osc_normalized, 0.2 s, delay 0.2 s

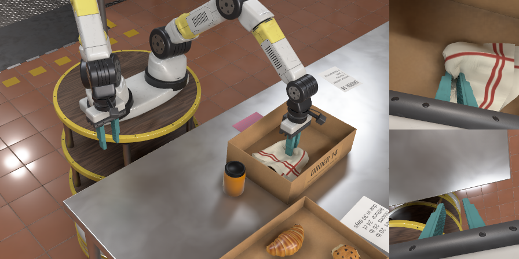R 354 -309 143, 0 0 -100, 0 -100 0, 36. L 670 205 23, 0 0 -100, 7 -100 0, 13. Camera 1465 -942 1281, -57 50 -65, 65 76 1

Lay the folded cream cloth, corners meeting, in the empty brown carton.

[0.000, 0.000, 0.000, 0.000, 0.000, 0.000, 0.33, -0.002, -0.003, 0.000, 0.000, 0.000, 0.000, 0.88]
